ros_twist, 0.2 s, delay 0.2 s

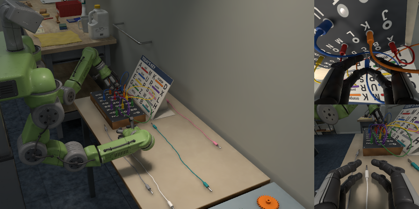R 465 15 73, 1 93 -38, 100 -1 0, 21, tips 18 -19 146, 18 19 146, -18 19 146, -18 -19 146. L 592 444 109, 52 -26 -81, 49 87 4, 13, tips 18 15 146, 18 -14 146, -18 -6 147, -18 10 147. Base. Camera -61 -1358 1051, 40 78 -49, 89 -45 1

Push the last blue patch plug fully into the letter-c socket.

right_twist: {linear: {x: 0.000, y: 0.000, z: 0.000}, angular: {x: 0.03, y: 0.03, z: 0.00}}
right_gripper: {position: 0.021}
right_thumb: {thumb_x: 0.000, thumb_y: 0.000, thumb_z: 0.000}
right_index: {index_x: 0.000, index_y: 0.000, index_z: 0.000}
right_middle: {middle_x: 0.000, middle_y: 0.000, middle_z: 0.000}
right_ring: {ring_x: 0.000, ring_y: 0.000, ring_z: 0.000}
left_twist: {linear: {x: -0.001, y: 0.001, z: -0.003}, angular: {x: 0.00, y: 0.00, z: 0.00}}
left_gripper: {position: 0.013}
left_thumb: {thumb_x: 0.000, thumb_y: 0.000, thumb_z: 0.000}
left_index: {index_x: 0.000, index_y: 0.000, index_z: 0.000}
left_middle: {middle_x: 0.000, middle_y: 0.000, middle_z: 0.000}
left_ring: {ring_x: 0.000, ring_y: 0.000, ring_z: 0.000}
cmd_vel: {linear: {x: 0.000, y: 0.000}, angular: {z: 0.00}}
